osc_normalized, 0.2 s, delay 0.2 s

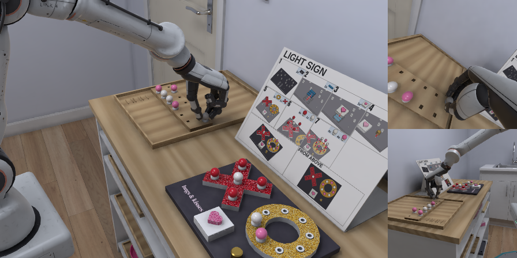R 689 31 50, 0 0 -100, 99 -17 0, 15, tips 22 48 177, 34 84 179, 9 85 178, -14 57 93, -30 55 84. Base. Camera 51 -742 639, 51 67 -54, 79 -61 0

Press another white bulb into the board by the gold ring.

[0.000, 0.000, 0.000, 0.000, 0.000, 0.000, 1.00, 0.000, 0.009, -0.001, 0.000, -0.010, -0.001, -0.002, -0.007, -0.003, 0.000, 0.000, -0.023, 0.001, 0.006, -0.015, 0.000, 0.000, 0.000]
